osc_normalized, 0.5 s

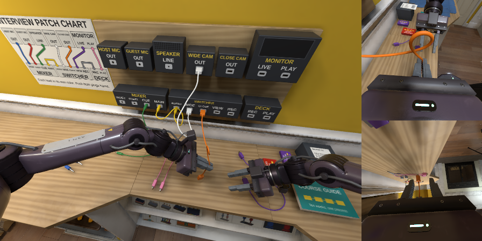R 381 -201 102, 14 81 -57, -98 18 0, 40. L 415 -115 157, -9 -81 -58, -99 12 -1, 3. Base. Head -2 44. Camera 137 -5 655, 72 -3 -70, -4 -100 0

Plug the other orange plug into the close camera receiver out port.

[0.000, 0.000, 0.000, 0.000, 0.000, 0.000, 0.28, -0.081, 0.032, 0.125, 0.000, -0.002, -0.081, 1.00, 0.000, 0.000, 0.000, 0.000, 0.000]
